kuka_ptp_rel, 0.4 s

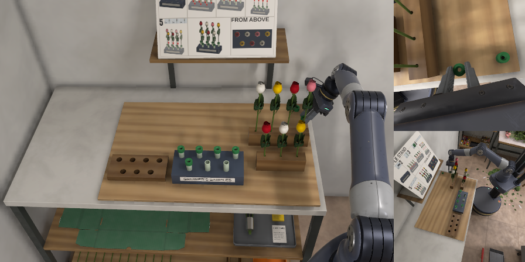R joints 48 78 30 30 80 -108, 570 -403 865, 30 39 -87, 80 -61 0, 25. Torso joints 529. Base. Camera -80 624 2014, 55 -42 -72, -65 -76 -5

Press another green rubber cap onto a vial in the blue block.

PTP_REL {A1 4.99, A2 -7.81, A3 9.08, A4 -0.17, A5 0.66, A6 -3.40}
GRIP(0.3)
